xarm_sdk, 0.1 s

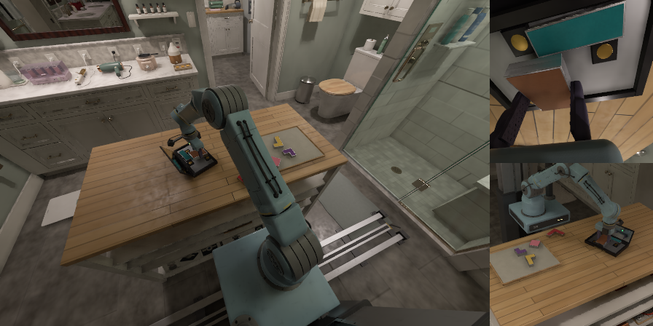R 644 168 48, 0 0 -100, 94 33 0, 52. Camera 11 155 633, 60 -24 -77, -38 -93 0
arm.set_servo_cartesian([643.7, 167.9, 47.9, -179.9, 0.1, 109.4])
arm.set_gripper_position(615)

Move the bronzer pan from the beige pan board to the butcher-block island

arm.set_servo_cartesian([643.0, 167.8, 56.9, -179.8, 4.0, 109.4])
arm.set_gripper_position(505)
